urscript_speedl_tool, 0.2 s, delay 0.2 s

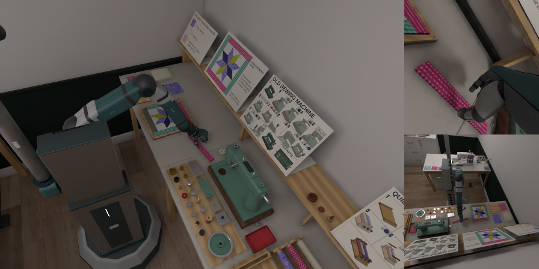R 77 1206 982, 10 99 -14, 81 0 59, 27, tips 15 18 124, 15 77 125, 6 43 74. Base. Camera 1247, 5 75 66, 100 -7 0

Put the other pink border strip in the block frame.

speedl(in_tool([0.004, 0.000, 0.027, 0.00, 0.00, 0.00]), a=5)
rq_move(183)
set_thumb([0.000, 0.000, 0.000])
set_index([0.000, 0.000, 0.000])
set_middle([0.000, 0.000, 0.000])
set_base([0.000, 0.000, 0.00])
